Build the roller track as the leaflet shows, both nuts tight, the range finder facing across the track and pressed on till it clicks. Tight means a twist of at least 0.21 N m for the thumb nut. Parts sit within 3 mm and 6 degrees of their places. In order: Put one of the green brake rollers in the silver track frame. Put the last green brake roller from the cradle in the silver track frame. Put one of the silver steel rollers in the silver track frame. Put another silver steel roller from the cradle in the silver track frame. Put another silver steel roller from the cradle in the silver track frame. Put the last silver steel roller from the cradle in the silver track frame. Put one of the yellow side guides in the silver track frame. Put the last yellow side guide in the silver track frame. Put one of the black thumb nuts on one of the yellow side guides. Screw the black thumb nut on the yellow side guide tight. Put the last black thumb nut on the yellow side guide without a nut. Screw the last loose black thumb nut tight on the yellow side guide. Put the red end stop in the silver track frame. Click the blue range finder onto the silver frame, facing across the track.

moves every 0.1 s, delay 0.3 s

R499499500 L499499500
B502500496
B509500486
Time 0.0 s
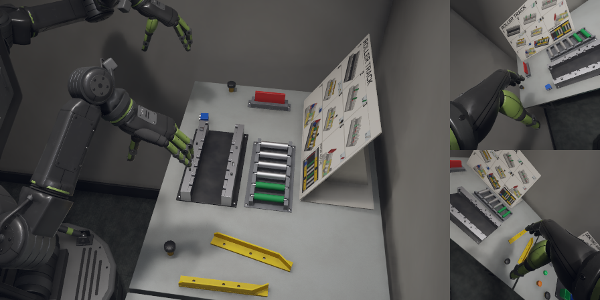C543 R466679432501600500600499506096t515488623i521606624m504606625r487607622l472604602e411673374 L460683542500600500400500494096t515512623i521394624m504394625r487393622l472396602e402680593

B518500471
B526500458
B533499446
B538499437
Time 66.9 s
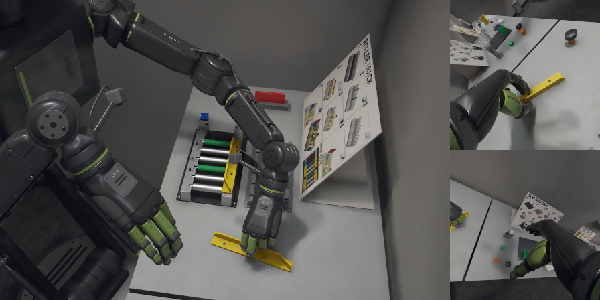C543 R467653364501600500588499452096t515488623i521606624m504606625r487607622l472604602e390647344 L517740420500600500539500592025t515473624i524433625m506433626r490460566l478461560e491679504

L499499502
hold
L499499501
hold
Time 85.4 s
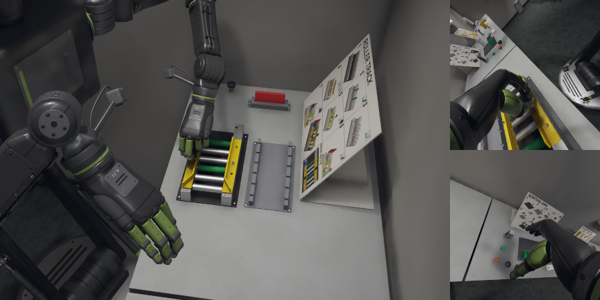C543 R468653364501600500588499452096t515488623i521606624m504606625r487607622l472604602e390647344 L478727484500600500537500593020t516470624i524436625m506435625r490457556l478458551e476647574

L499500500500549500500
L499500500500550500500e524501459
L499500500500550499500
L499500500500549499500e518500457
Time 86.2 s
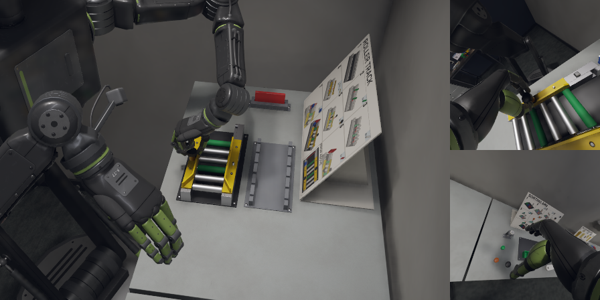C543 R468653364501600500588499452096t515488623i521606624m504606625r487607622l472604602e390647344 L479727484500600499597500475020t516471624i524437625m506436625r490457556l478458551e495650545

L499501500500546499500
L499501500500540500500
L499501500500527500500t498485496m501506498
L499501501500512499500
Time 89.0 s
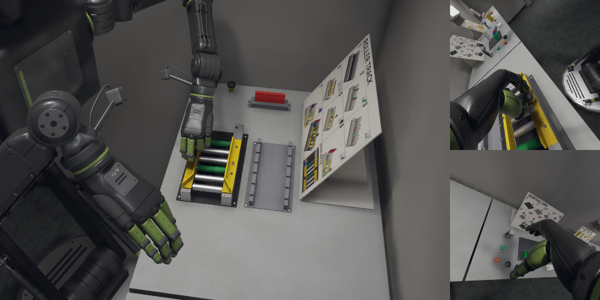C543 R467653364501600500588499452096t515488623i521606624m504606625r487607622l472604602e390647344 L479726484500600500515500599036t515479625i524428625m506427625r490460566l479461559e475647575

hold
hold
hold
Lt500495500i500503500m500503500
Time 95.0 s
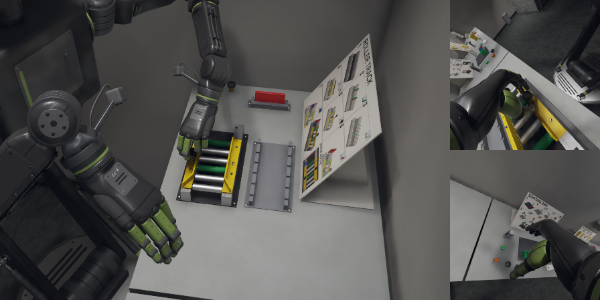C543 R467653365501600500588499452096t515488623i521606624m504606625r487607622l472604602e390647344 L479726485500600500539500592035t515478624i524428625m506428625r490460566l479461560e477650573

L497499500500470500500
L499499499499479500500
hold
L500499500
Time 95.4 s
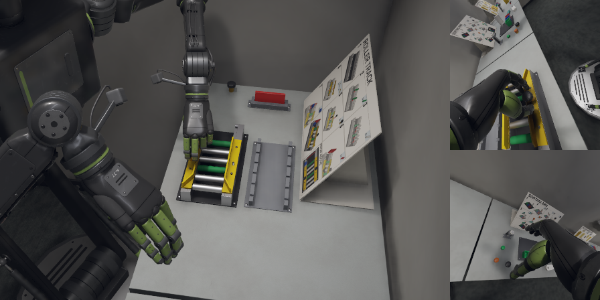C543 R468653364501600500588499452096t515488623i521606624m504606625r487607622l472604602e390647344 L479726485500600500492500600035t515478624i524428625m506428625r490460566l479461560e471649578

hold
hold
hold
Lt500495500i500504500m500505500
hold
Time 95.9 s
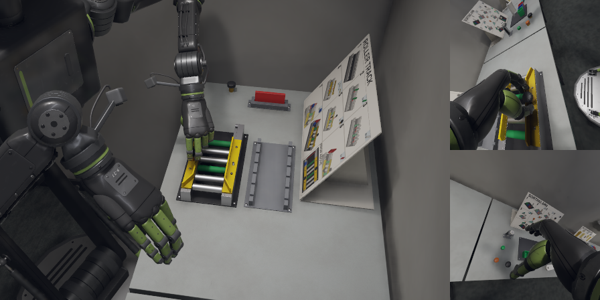C543 R468653364501600500588499452096t515488623i521606624m504606625r487607622l472604602e390647344 L479726485499600499480501598035t515478624i524428625m506428625r490460566l479461560e470650579

Lt500495500
Lt500496500i500504500m500505500
Lt500496500
Lt500496500i500504500m501500500
Lt500498499i499500500m500501499
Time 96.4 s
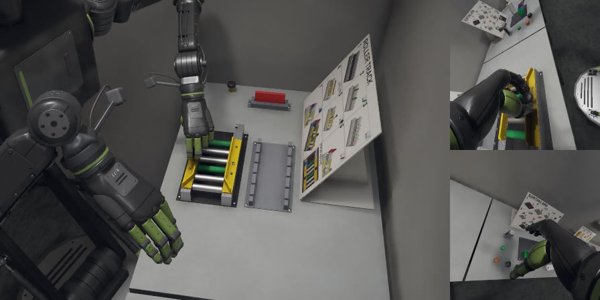C543 R467653364501600500588499452096t515488623i521606624m504606625r487607622l472604602e390647344 L479726485500600499480501598027t515473624i524431625m506432625r490460566l479461560e470650579

Lt500493498i499502499m500504498r500500499l500499499
Lt501490497i499503499m500506498r500500497l501500497
Lt501491498i499504499l501500497
L499499501500505500500r500500497l501500497
L499499501501516500500r500500497l500500497
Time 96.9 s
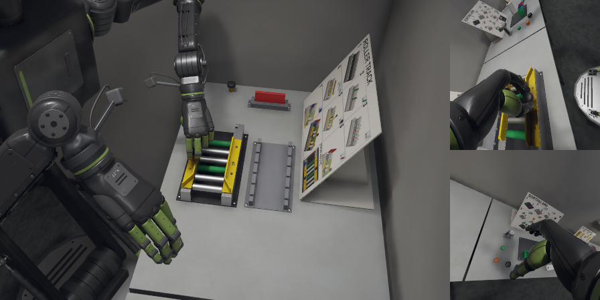C543 R467653364501600500588499452096t515488623i521606624m504606625r487607622l472604602e390647344 L479726485500600499480501598023t515471624i524433625m506433625r490460566l479461559e470650579

L499499501500526500500t500492498
L499499501500531500500i500505499r500500497l500500498
L499499501500533499500t500491498m499507498r500500497l500499498
L499499500499536500500t500490497i500506499l500499498
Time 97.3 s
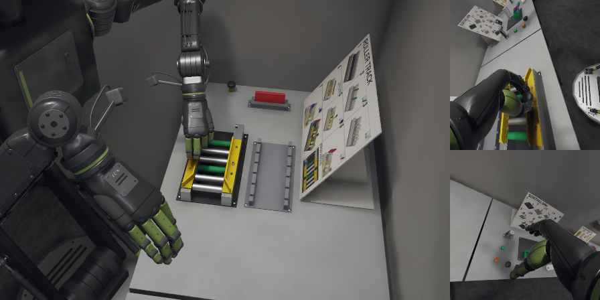C543 R467653364501600500588499452096t515488623i521606624m504606625r487607622l472604602e390647344 L479726485500600500490500600021t516470624i523433625m506434625r490460562l479461556e471649579

L499499500499542500500t500489496i499507498m500508497r499499498l500499498
L499499501499547500500t500492498i499505499m500506498
L499499501500549500500t500493498i499504499l500499499
L499499500500550500500t501492498r500499499l500499499
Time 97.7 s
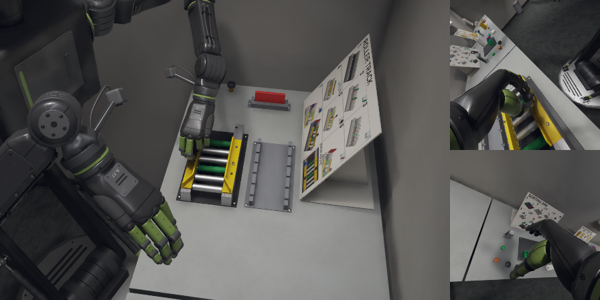C543 R467653364501600500588499452096t515488623i521606624m504606625r487607622l472604602e390647344 L479726485500600500538500592021t515470624i524433625m506434625r491460558l479460553e476650574

L500499501500550500500l500499499
L500499501500549499500t501492498r500499499e522504459
L499499501500549499500
L500499501500550500500
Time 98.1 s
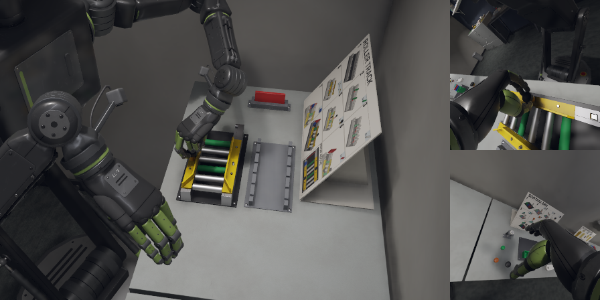C543 R468653364501600500588499452096t515488623i521606624m504606625r487607622l472604602e390647344 L479726484500600499590501544021t515470624i523434625m506434625r490459557l478459551e486655561

L500499501500550500500e514499460
L500499501500549499500
L499499501500549499500
L499499501500547499500t501490497i500504499r500499499
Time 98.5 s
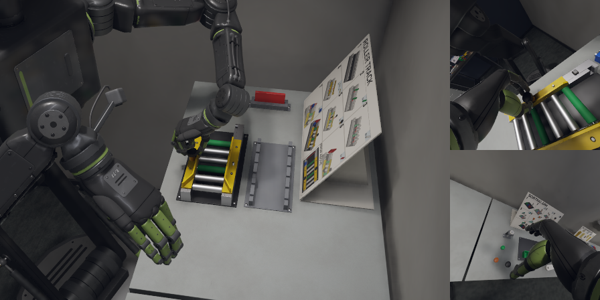C543 R467653364501600500588499452096t515488623i521606624m504606625r487607622l472604602e390647344 L479726484499600499596500471021t515470624i523434625m505434625r490458556l478458551e495657544

L500499501500540500500t501489497e506488474
L500499501500530500500t501490497
L500499501500516500500t501491498e502492488
Lt501489497
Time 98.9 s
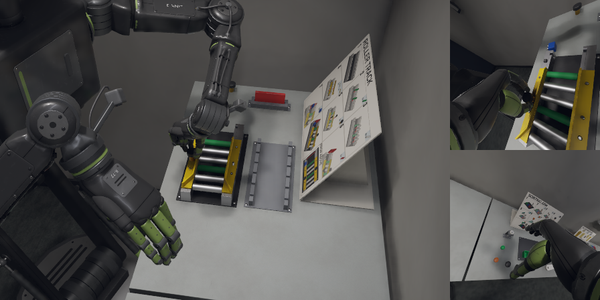C543 R467653364501600500588499452096t515488623i521606624m504606625r487607622l472604602e390647344 L479726484500600499551499414021t515471624i523434625m505435625r490458556l478458551e498656530

Lt501488497i499504499m500506498
Lt501487497i499505499
Lt501491498i500503499m500504498
L500499502500498499500t500498500i500501500m500501500
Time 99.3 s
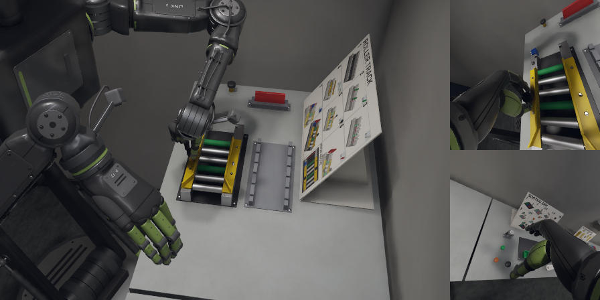C543 R467653364501600500588499452096t515488623i521606624m504606625r487607622l472604602e390647344 L479726483499600500524500403021t515471624i524435625m505435625r490457556l478458551e500652524

L500499502500494499500t500502500i500498500m500498500
L500499502500483500500t500504500i500496500m500496500
L500500501500471500500t501506500i500494500m500494500r500500501l500500501
L499500501500460500500t501506500i500496500m501495500r500500503l500501504
L499499502500453500500t501504500r500503505l501503504e495501527
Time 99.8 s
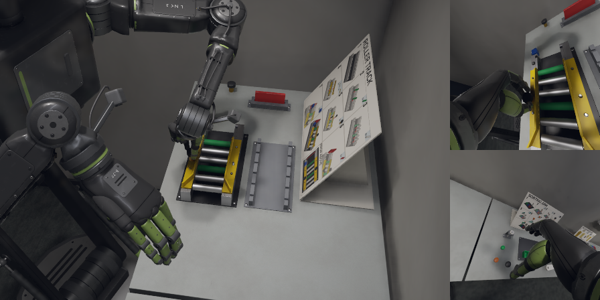C543 R467653364501600500588499452096t515488623i521606624m504606625r487607622l472604602e390647344 L479726484500600500528500404023t514472624i524434625m505434625r490457556l478458551e500652525

L499499502500451500500r500502506l500501504
L500499501499451500500i500499500r500501503l500500502
L499500501499451500500r500500502l500500502e488500537
L499499501500451500500r500500502
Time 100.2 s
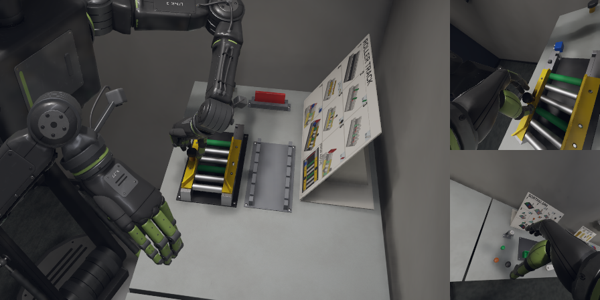C543 R468653364501600500588499452096t515488623i521606624m504606625r487607622l472604602e390647344 L479726484500600500574500433035t515478624i524429625m506428625r490458559l478460554e498654533

L499499501500451500500l501500502
L499499501499451500500r500500502
L498499501499451500500r500500502l500500502e477492539
L498499501500451500500r500500502
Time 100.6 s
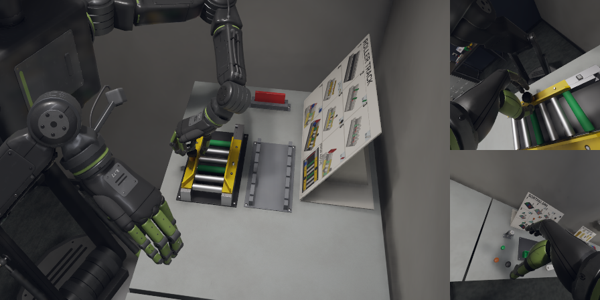C543 R467653364501600500588499452096t515488623i521606624m504606625r487607622l472604602e390647344 L479726484500600500600500501036t515478624i524428625m506428625r490460563l478461557e493653549

L498499501500451500500l500500501
L498499501500453500500l501500501
L498499500500460500500
L498499500499466500500
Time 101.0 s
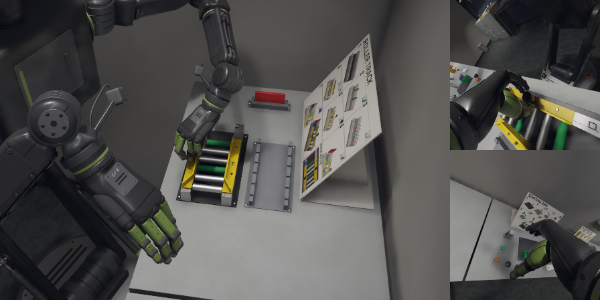C543 R467653365501600500588499452096t515488623i521606624m504606625r487607622l472604602e390647344 L479726485500600500572500569036t515478624i524428625m506428625r490460565l478461559e483651566

L498500500500468500500
L497499500500469500500
L498498499500471499500
L499498499500482499500
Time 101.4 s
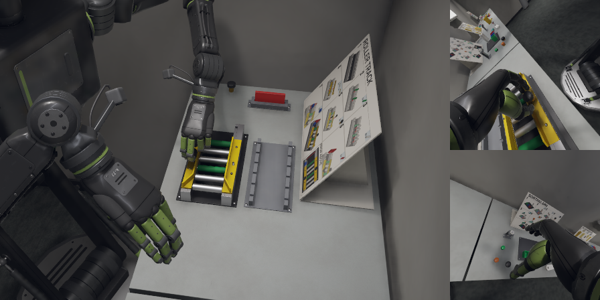C543 R467653364501600500588499452096t515488623i521606624m504606625r487607622l472604602e390647344 L479726485500600500519500598036t515479624i524428625m506428625r490460566l479461560e474649576

hold
L500500500500499500500
hold
L499499501t500495500i500504500m500505500
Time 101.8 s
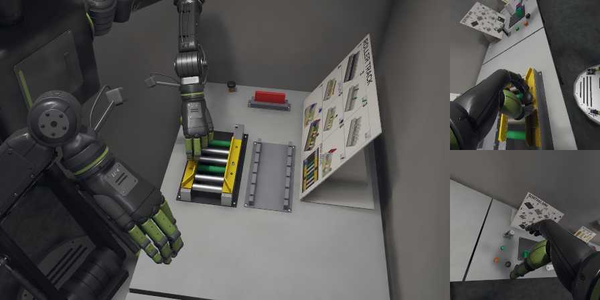C543 R467653364501600500588499452096t515488623i521606624m504606625r487607622l472604602e390647344 L478726485500600500480500598036t515479624i524428625m506428625r490460566l479461560e471649579

hold
Lt500495500i500504500m500505500
Lt500496500i500504500m500505500
Lt500496500m500501500
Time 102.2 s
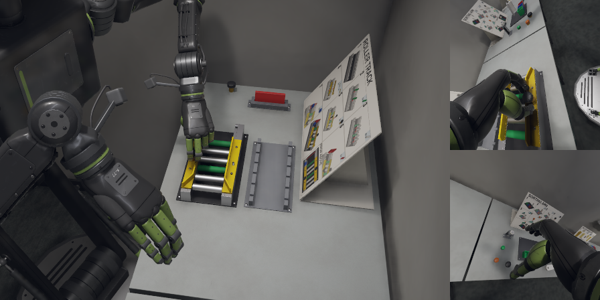C543 R468653364501600500588499452096t515488623i521606624m504606625r487607622l472604602e390647344 L479726485500600500480500598034t515478624i524429625m506428625r490460566l479461560e471649579

Lt500496500i500499500
Lt499500500i499500500m500502499
Lt500495498i499503499m500505498r500500499l500500499
Lt501490497i499506499m500508498r500500497l500500497
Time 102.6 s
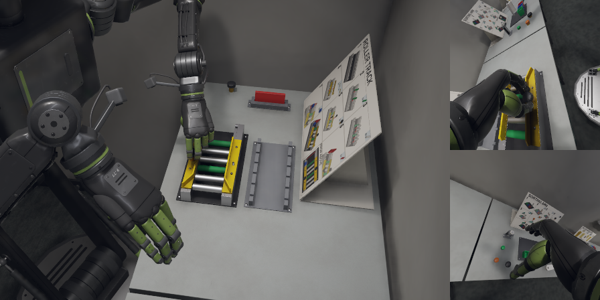C543 R468653364501600500588499452096t515488623i521606624m504606625r487607622l472604602e390647344 L479726485500600500480500598024t515472624i524433625m506433626r490460566l479461560e470649579

Lt501491498m500507498
L499499500500502500500m500506498r500500497l501500497
L499499500500512500500i500504499r500500497l501499498
L499499501500523500500l501499498
L499499501500530500500r500500497l500500498
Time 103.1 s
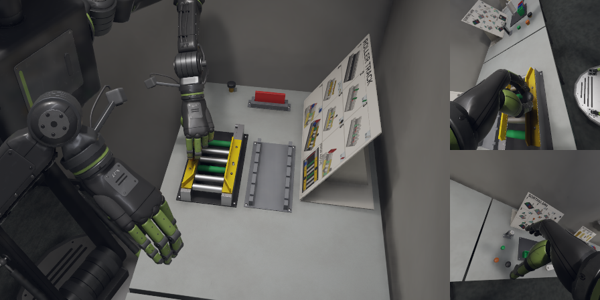C543 R468653364501600500588499452096t515488623i521606624m504606625r487607622l472604602e390647344 L479726485500600500480500598022t515470624i523434625m506434625r490460563l479461557e470649579

L499500500500532500500
L499499500499534500500t500490497i499506499m500507498r500499497l500500498
L499499501499539500500l500499498
L499499500499545500500t500489497
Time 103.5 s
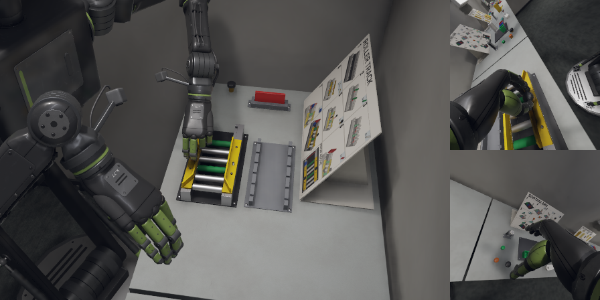C543 R468653364501600500588499452096t515488623i521606624m504606625r487607622l472604602e390647344 L479726485500600500515500599021t516470624i524433625m506434625r490460560l479460554e473649577

L499499500500549500500m500508497r499499498l500499499
L499499500500550500500i499506498l500499499
L499499500499550500500
L499499501500550500500r500498499
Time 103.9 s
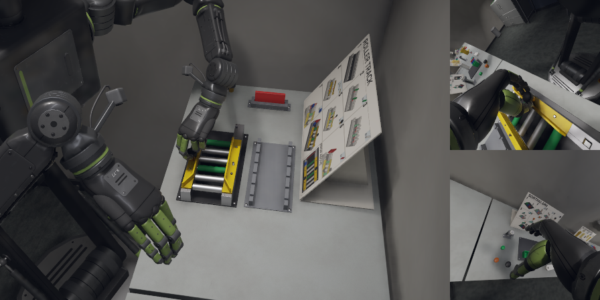C543 R468653364501600500588499452096t515488623i521606624m504606625r487607622l472604602e390647344 L479726484500600500569500572021t515470624i524434625m506434626r490459558l479459552e480651569

L499499501500549499500
L499499501500549499500t501488496e517502460
L500499501500549500500
L500499501500549500500
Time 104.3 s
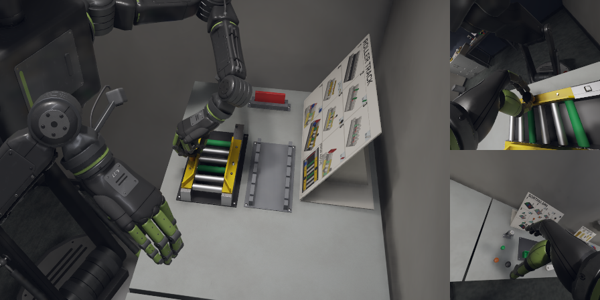C543 R468653364501600500588499452096t515488623i521606624m504606625r487607622l472604602e390647344 L479726484500600499600500506021t515470624i523434625m506434625r490457556l478458551e491655553

L500499501500549499500t502488497e509499465
L500499501500549499500
L500499501500543500500
L500499501500535500500e505487477
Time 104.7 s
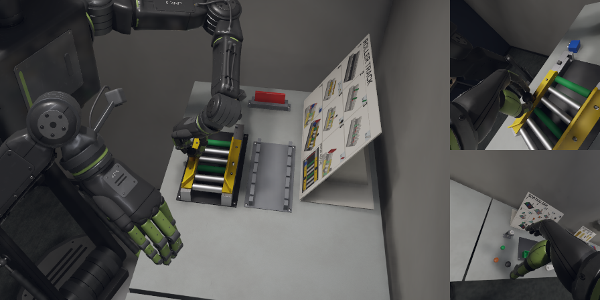C543 R467653364501600500588499452096t515488623i521606624m504606625r487607622l472604602e390647344 L479726484499600499577500437021t514470624i523434625m506434625r490457556l478458551e497657537

L500499501500522499500
hold
L500499502500501500500
hold
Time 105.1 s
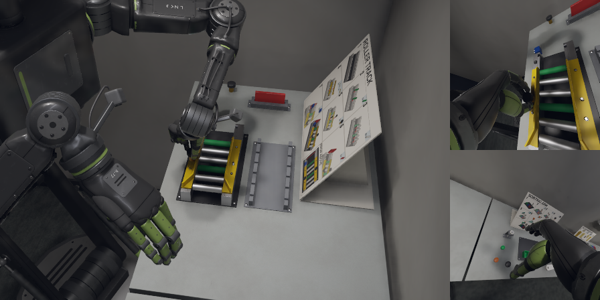C543 R467653364501600500588499452096t515488623i521606624m504606625r487607622l472604602e390647344 L479726483500600499528500404021t515470624i523434625m506435625r490457556l478458551e499654526

Lt502489497i500504499m500506498
L500499501500498500500t501495499i500502500m500502499
L500499501500496500500t500501500i500499500m500499500
L501499502500487500500t500503500i500497500m500497500
L500499502500476500500t500505500i500495500m500496500e499499511
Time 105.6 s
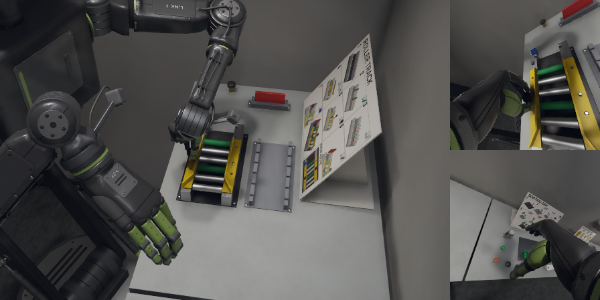C543 R467653364501600500588499452096t515488623i521606624m504606625r487607622l472604602e390647344 L479726484500600500524500403021t515471624i523435625m506435625r490457556l478458551e500653524

L500500501500464500500t500506500i500495500m500494500r500502504l500502502
L500500501500455500500m500496500r500501503l501502503
L499499501500451500500r500502507l501502506
L499499502500450500500r500500504e492499533
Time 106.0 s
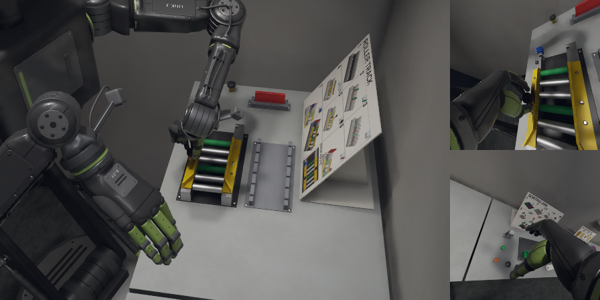C543 R467653364501600500588499452096t515488623i521606624m504606625r487607622l472604602e390647344 L479726484500600500541500409027t515474624i524432625m506432625r490457556l478458551e499653527

L499499502500451500500r500500504
L499499501500451500500t501500500r500500502l500500502
L499499501500451500500r500500502l500500502
L499499501499451500500e480496541
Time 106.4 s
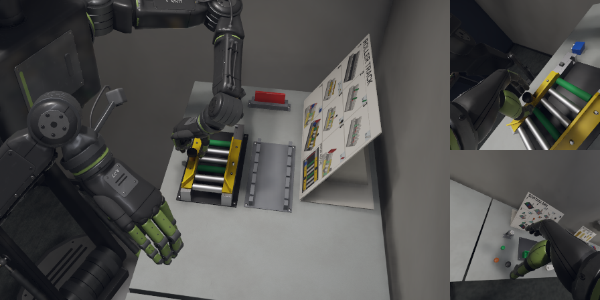C543 R467653364501600500588499452096t515488623i521606624m504606625r487607622l472604602e390647344 L479726484500600500591500458035t514478624i524428625m506428625r490459562l479461557e497653539

L499500501499451500500r500501501
L498499501500451500500r500501501
L498499501500451500500
L498499500500451499500
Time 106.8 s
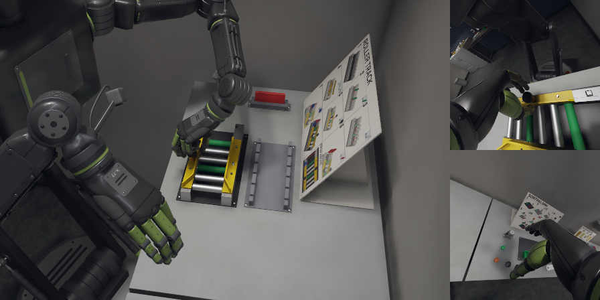C543 R467653364501600500588499452096t515488623i521606624m504606625r487607622l472604602e390647344 L479726484500600500595500531035t515478624i524428625m506428625r490459565l479461559e489653556

L498500500500457499500
L497499500500464500500
L498499500500467500500
L498499500500469500500
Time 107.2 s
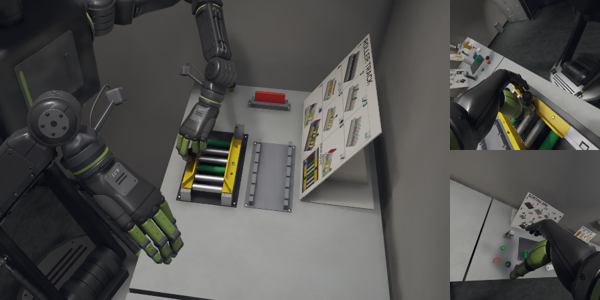C543 R467653365501600500588499452096t515488623i521606624m504606625r487607622l472604602e390647344 L479727485500600501549500587035t515478624i524428625m506428625r490460565l479461559e478651572

L497499500500470500500
L499498499499477499500
L500498499499489499500
hold
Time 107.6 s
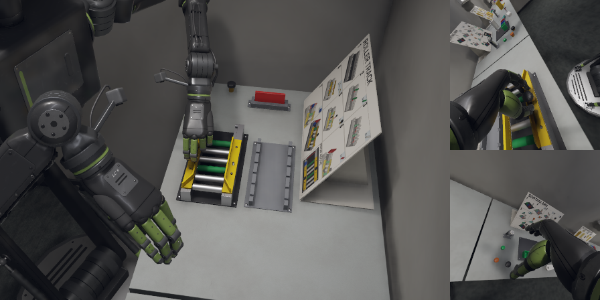C543 R468653364501600500588499452096t515488623i521606624m504606625r487607622l472604602e390647344 L479727485499600500500500600035t515478624i524428625m506428625r490460566l479461559e472649578

hold
hold
Lt500499500m500502500
Lt500495500i500504500m500505500
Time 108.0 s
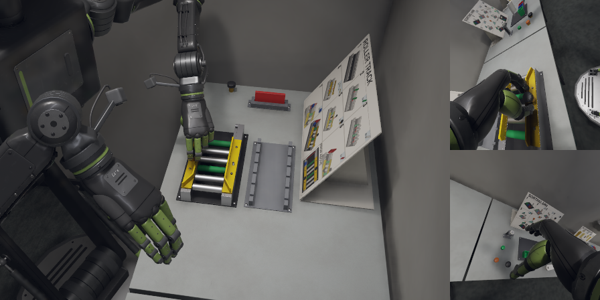C543 R467653364501600500588499452096t515488623i521606624m504606625r487607622l472604602e390647344 L479726484500600499479501598035t515478624i524428625m506428625r490460566l479461559e470650579

Lm500505500
Lt500496500m500505500
Lt500496500i500503500m500505500
Lt500496500i500503500m500505500
Lt500496500i500504500m500500499
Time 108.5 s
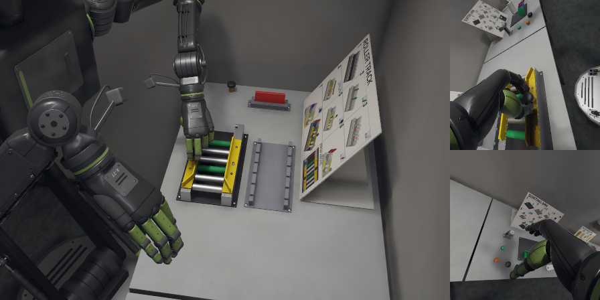C543 R467653364501600500588499452096t515488623i521606624m504606625r487607622l472604602e390647344 L479726484500600499479501598028t515475624i524431625m506432625r490460566l479461559e470650579

Lt500499500i500499500m500502499
Lt500494498i500501499m500505498r500500499l500500499
Lt501489497i499504499m500508498r500500497l500500497
Lt500491497m500507498l501500497
L498499501500508500500t500491498r500500497
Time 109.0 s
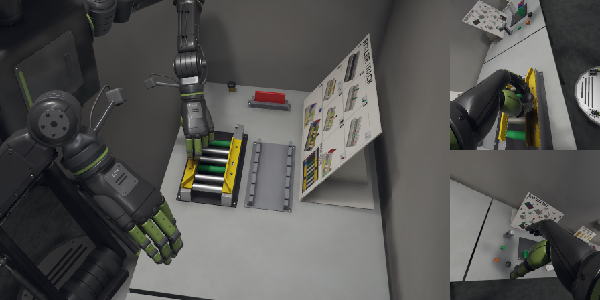C543 R467653364501600500588499452096t515488623i521606624m504606625r487607622l472604602e390647344 L479726484500600499479501598024t515472625i524433625m506434626r490460565l479461559e470650579

L498500501500520500500r500500497l501499498
L499500501500527500500t500490498l500500498
L499499501500530500500t501489497i499505499m499508497r500500497l500500498
L499499501500532500500t501488497i499506499l500500498
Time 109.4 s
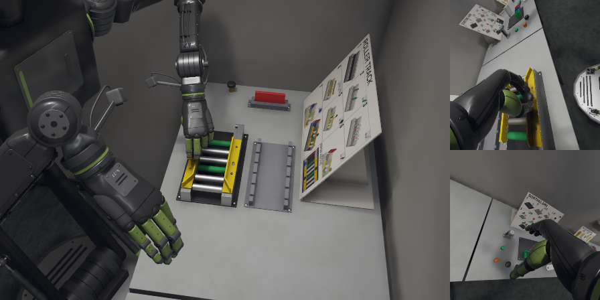C543 R468653364501600500588499452096t515488623i521606624m504606625r487607622l472604602e390647344 L479726485500600500488501599022t515471624i523434625m507435626r490460562l479461556e470650579

L499499501500535500500i499506498r500499497l500499498
L499499500500542500500i500507498m500509497l500499498
L500499500500548500500
L500499501499549500500t500490497i500505499m501508497r499499499l500499499
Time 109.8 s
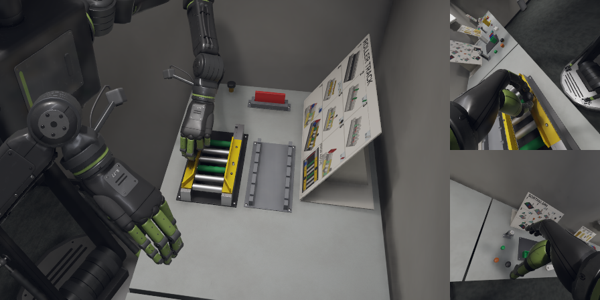C543 R468653364501600500588499452096t515488623i521606624m504606625r487607622l472604602e390647344 L479726485500600500533500594021t516470624i523433625m506435626r490460559l479460553e474650576

L500499501499550500500t500493498i499504499m500506498r499499499l500499499
L499499501500550500500
L500499501500549499500r500499499e522504458
L500499501500549499500t501492498
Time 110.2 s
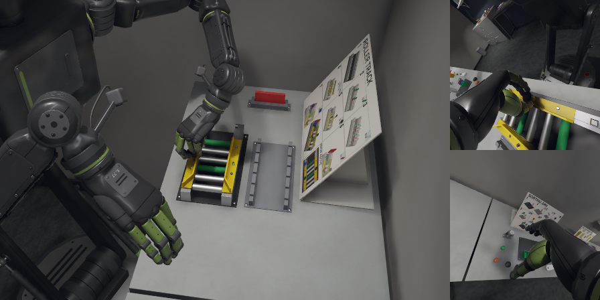C543 R468653364501600500588499452096t515488623i521606624m504606625r487607622l472604602e390647344 L479726484500600499586501551021t515470624i524434625m506435626r490458557l478459552e484653564

L500499501500549499500
L500499500501549500500e514499459
L500499501501549500500
L500499501500549499500
